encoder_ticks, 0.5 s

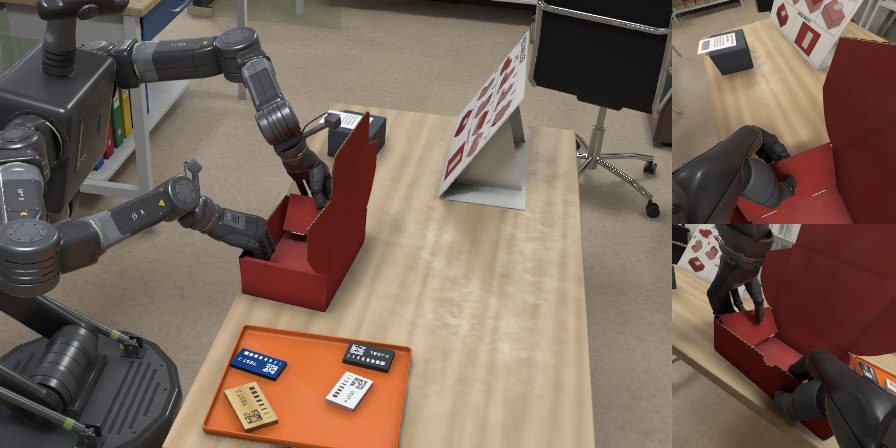R joints 103 68 -97 130 46 -50 79, 500 -180 35, 15 32 -94, 98 7 19, 0, tips 17 46 122, 20 58 127, 4 54 126, -12 50 120, -28 50 109. L joints 113 1 -99 71 78 -90 162, 620 -45 66, 35 -39 -85, -16 -92 36, 26, tips 15 -30 124, 21 -69 125, 4 -73 125, -12 -82 121, -27 -74 109. Torso joints 155. Base. Camera 786 -1613 1017, -8 84 -53, 99 12 4
3215,2822,947,3528,2571,1482,2951,0,17,46,122,20,58,127,4,54,126,-12,50,120,-28,50,109,3337,2063,918,2858,2932,1019,3886,26,15,-30,124,21,-69,125,4,-73,125,-12,-82,121,-27,-74,109,155,0,0,2048

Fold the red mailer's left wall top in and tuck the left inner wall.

3209,2818,943,3524,2568,1483,2953,0,17,79,101,20,34,116,5,47,122,-11,46,118,-28,51,109,3283,1947,918,2704,2831,913,3781,0,16,-41,120,20,-60,123,4,-68,124,-12,-79,121,-27,-73,109,156,0,0,2048
